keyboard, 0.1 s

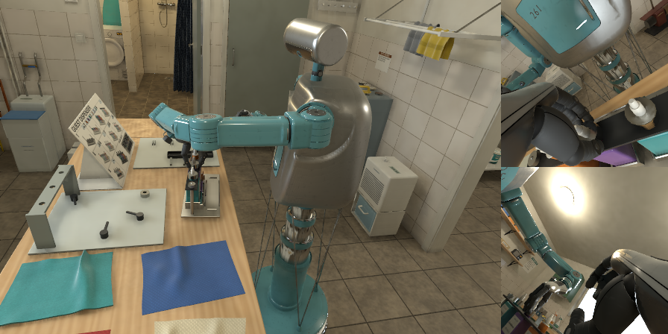R -21 536 1282, -51 37 -78, -21 -93 -31, 22, tips 17 21 106, 17 73 108, 6 44 74. L -169 593 1036, 0 100 0, -92 0 -40, 25, tips 18 -27 124, 23 -67 125, 6 -67 125. Base. Camera 740, 4 49 87, 100 -8 0

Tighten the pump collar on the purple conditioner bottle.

L> x13 thumb 3 6 2 index 0 -3 1 middle 0 -3 1
